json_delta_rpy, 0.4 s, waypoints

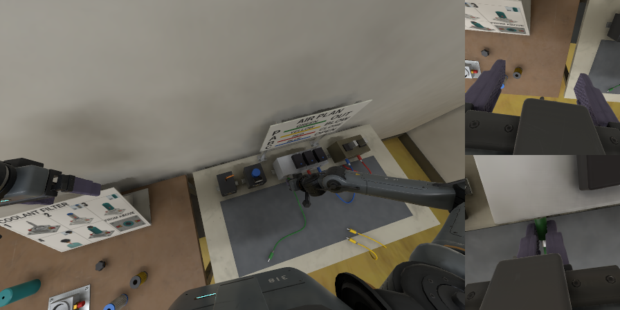R 318 -336 55, 27 3 -96, 10 -100 -1, 14. L 330 348 490, 0 0 -100, 0 -100 0, 94. Base. Head -11 69. Camera 215 -10 857, 36 -7 -93, -19 -98 0

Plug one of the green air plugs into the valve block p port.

{"right": {"position": {"x": 13.1, "y": 0.7, "z": 0.0}, "rotation": {"roll": -0.1, "pitch": -0.3, "yaw": -0.2}, "grip": 0.00}, "left": {"position": {"x": 0.3, "y": 0.1, "z": 0.3}}}
